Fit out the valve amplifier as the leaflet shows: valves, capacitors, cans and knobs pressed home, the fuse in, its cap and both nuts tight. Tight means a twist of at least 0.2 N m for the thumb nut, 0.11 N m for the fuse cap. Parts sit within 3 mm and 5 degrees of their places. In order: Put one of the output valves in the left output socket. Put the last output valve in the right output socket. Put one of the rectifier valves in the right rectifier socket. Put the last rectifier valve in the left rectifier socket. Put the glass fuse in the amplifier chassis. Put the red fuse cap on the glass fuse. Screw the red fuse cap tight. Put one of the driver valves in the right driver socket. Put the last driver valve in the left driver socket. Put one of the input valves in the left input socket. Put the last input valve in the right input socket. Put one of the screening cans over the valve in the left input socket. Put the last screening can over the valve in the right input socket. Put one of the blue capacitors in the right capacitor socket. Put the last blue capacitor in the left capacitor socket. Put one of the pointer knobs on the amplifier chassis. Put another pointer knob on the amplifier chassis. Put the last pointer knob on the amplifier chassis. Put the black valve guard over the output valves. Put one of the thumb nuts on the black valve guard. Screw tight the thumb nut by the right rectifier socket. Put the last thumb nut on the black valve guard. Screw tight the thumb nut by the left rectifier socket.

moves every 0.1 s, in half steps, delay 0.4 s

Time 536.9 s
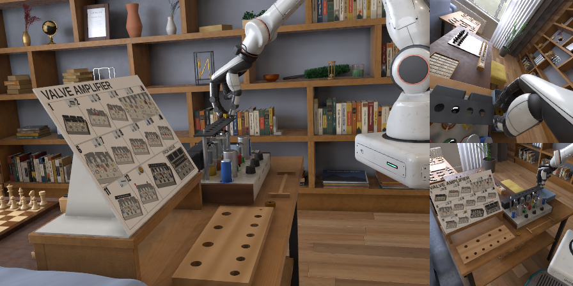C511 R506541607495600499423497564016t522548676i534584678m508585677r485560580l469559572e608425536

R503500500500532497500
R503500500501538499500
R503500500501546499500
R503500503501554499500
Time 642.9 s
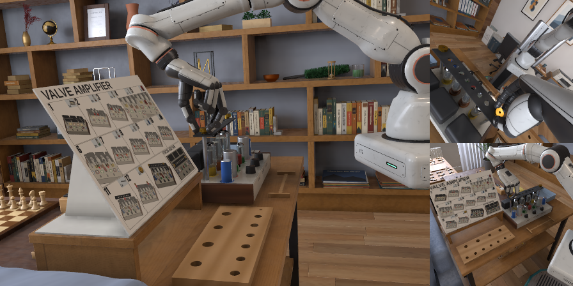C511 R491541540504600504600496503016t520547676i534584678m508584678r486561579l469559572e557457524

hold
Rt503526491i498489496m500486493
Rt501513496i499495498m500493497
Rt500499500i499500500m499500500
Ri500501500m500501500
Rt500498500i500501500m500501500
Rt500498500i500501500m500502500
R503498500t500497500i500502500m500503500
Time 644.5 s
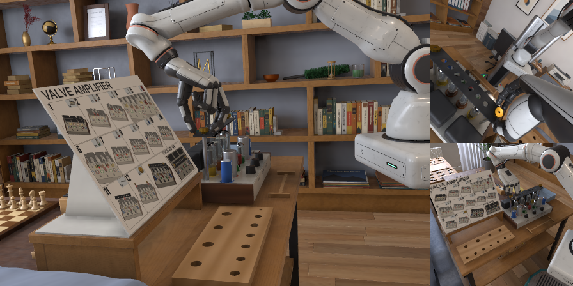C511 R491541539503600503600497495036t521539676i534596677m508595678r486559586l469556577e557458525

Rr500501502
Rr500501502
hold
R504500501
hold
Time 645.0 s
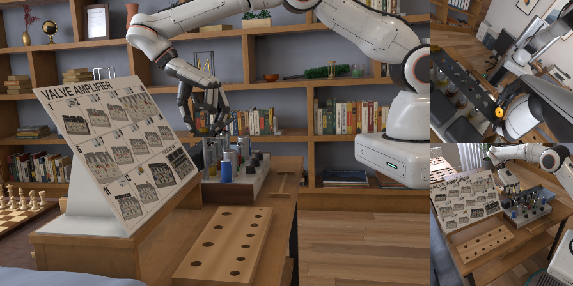C511 R491541539503600503600497495036t521538676i534595678m509596678r486556593l469555585e557458525

hold
R501498499500496500500
R501498499500482500500
R503500500500464500500
R503498500500442500500
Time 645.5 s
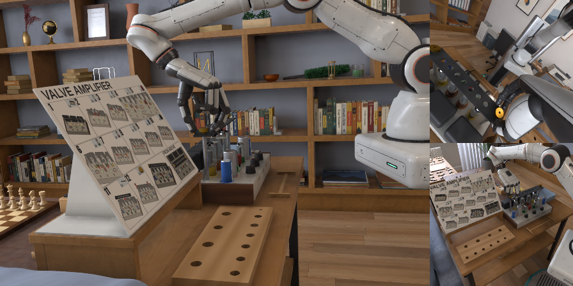C511 R491541539503600503600497495036t521538676i534595678m509596678r486557594l469555585e557457525

R503498500501426501500
R503496497501418501500
R503496500503418500500
R503496500503418500500
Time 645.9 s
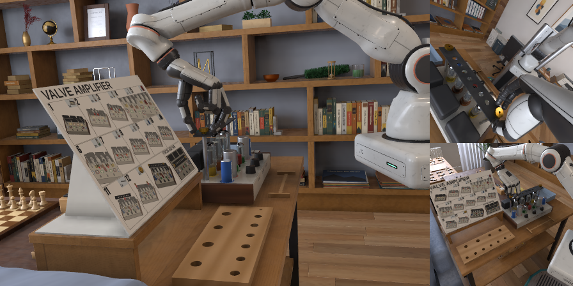C511 R491541540503600503599497515036t521538676i534595678m509596678r486557594l469555585e558456523

R503498500501416501500
R503496500501418501500
R503496500501418501500
R503498500501418501500
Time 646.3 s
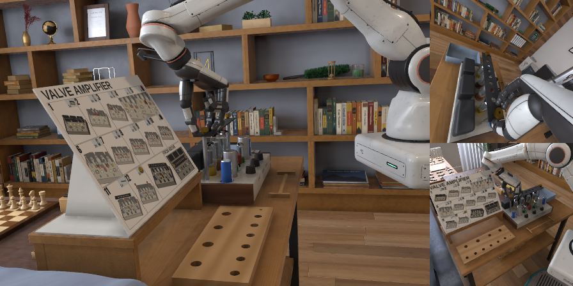C511 R489541540500600504571497570036t521538676i534595678m509596678r486557594l469555585e566447517

R503498500501418501500
R503496500500418503500
R503496500500418503500
R504496501500418503500
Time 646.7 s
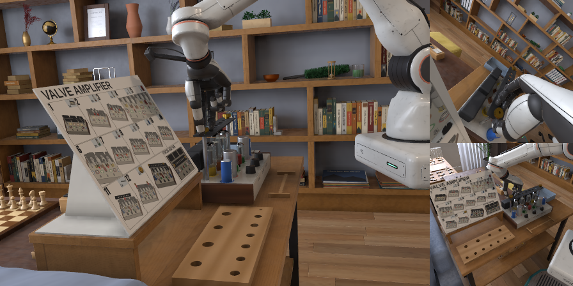C511 R488541540498600503523497597036t521538676i534595678m509596678r486557594l469555585e581435514

R504496501499422501500
R504496501497430503500
R501496501497438503500
R501496501497446503500
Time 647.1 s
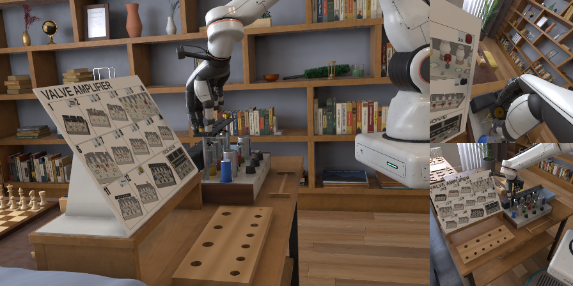C511 R487541538497600502453497588036t521538676i534595678m509596678r486557594l469555585e597427517

R503496503497456503500
R502496504500464503500
R500496503500468503500
R501498501499472501500
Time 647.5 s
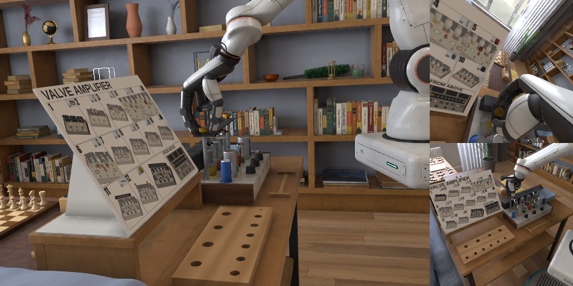C511 R487541536497600499415498552036t521538676i534595678m509596678r486557594l469555585e608423520

R503498503497476500500
R502498504497476500500
R500498503499474501500
R501498501499474501500
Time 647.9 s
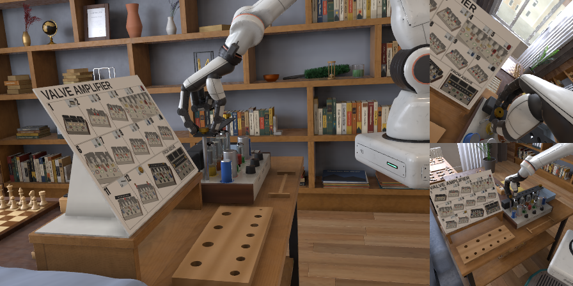C511 R488541536497600499404497527036t521538676i534595678m509596678r486557594l469555585e610423522

R501498501497472500500
R501498501497470500500
R500498500497464500500
R500498500497460500500
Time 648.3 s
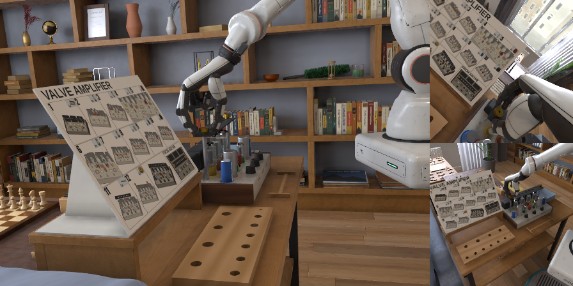C511 R488541536497600498400497507036t521538676i534595678m509596678r486557594l469555585e610423523

R500498500497452500500
R500498500497442500500
R501498501497434500500
R501498501499426499500
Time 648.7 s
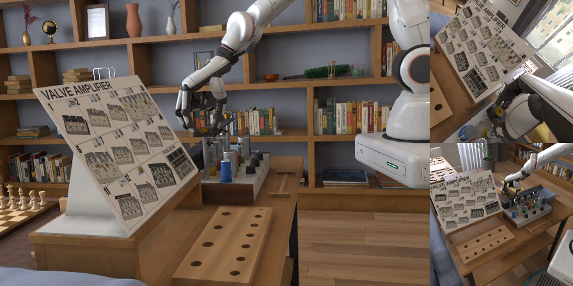C511 R488541535498600497401497485036t521538676i534595678m509596678r486557594l469555585e608423525

R501498501499420499500
R500500503497416497500
R500500503497428497500
R501500501498446496500
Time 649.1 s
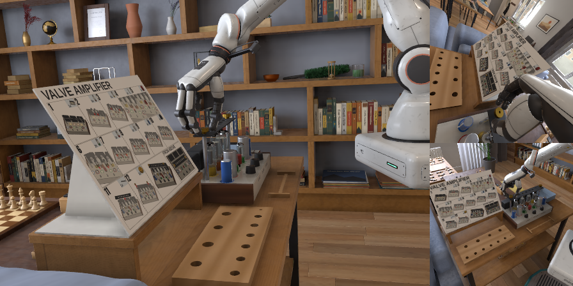C511 R490541535499600496421497439036t521538676i534595678m509596678r486557594l469555585e600426530

R503500500498466496500
R503500500498486496500
hold
hold
